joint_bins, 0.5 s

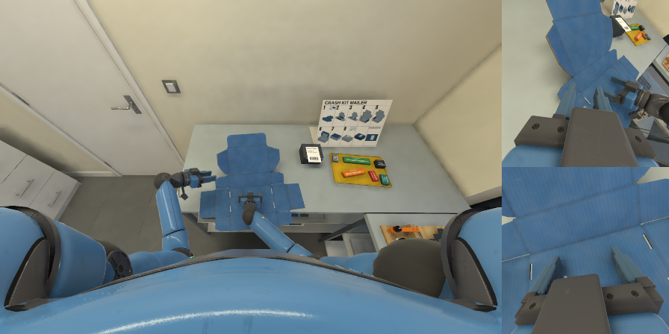R joints -44 -3 77 -48 -45 70, 472 2 21, 75 0 -66, 0 -100 0, 94. L joints 23 0 97 54 -87 -61, 504 199 168, 43 -70 -57, -72 -65 25, 35. Torso joints 842. Base. Head 0 58. Camera 97 0 904, 53 0 -85, 0 -100 0

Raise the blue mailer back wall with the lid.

132 121 152 150 118 92 247 126 116 143 120 130 143 99 128 128 128 128 128 128
